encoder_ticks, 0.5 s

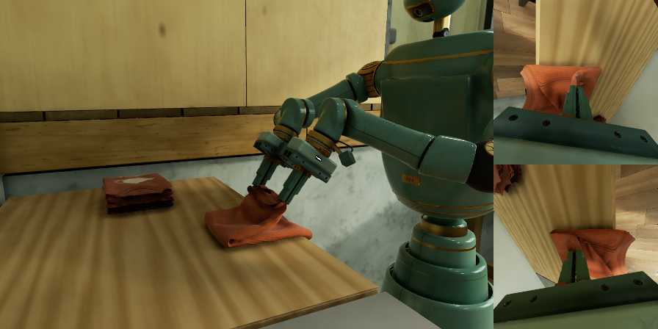R joints 72 26 -73 101 65 -97 8, 590 -76 893, 57 10 -81, -82 1 -58, 4. L joints 63 19 -59 99 61 -107 3, 590 60 893, 57 -8 -82, 82 0 57, 2. Torso joints 279. Base. Camera 954 703 1111, -38 -90 -19, -92 39 -1
2872,2347,1222,3202,2790,950,2137,4,2760,2260,1372,3175,2748,830,2081,2,279,0,0,2048

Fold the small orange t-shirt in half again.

2816,2369,1190,3273,2677,957,2193,6,2700,2291,1337,3250,2643,863,2116,4,279,0,0,2048
